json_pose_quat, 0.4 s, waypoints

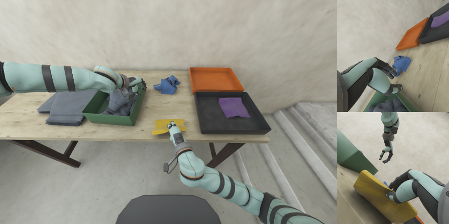R 437 -8 874, 71 21 -68, 65 19 73, 1, tips 13 32 103, 18 46 105, 3 46 104. L 604 133 951, 22 -13 -97, -84 48 -26, 25, tips 13 -21 104, 18 -58 106, 4 -58 105. Base. Head 0 40. Camera 169 0 1318, 64 0 -77, 0 -100 0
{"right": {"position": [0.437, -0.008, 0.874], "rotation": [0.241, 0.551, 0.732, 0.321], "gripper": 0.001, "thumb": [0.013, 0.032, 0.103], "index": [0.018, 0.046, 0.105], "middle": [0.003, 0.046, 0.104]}, "left": {"position": [0.604, 0.133, 0.951], "rotation": [0.064, -0.496, 0.858, -0.112], "gripper": 0.025, "thumb": [0.013, -0.021, 0.104], "index": [0.018, -0.058, 0.106], "middle": [0.004, -0.058, 0.105]}, "base": [0.000, 0.000, 0.000], "head": [0.000, 0.699]}

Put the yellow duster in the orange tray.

{"right": {"position": [0.505, -0.025, 0.956], "rotation": [0.101, 0.592, 0.788, 0.139], "gripper": 0.000, "thumb": [0.014, 0.040, 0.101], "index": [0.017, 0.040, 0.103], "middle": [0.003, 0.044, 0.103]}}
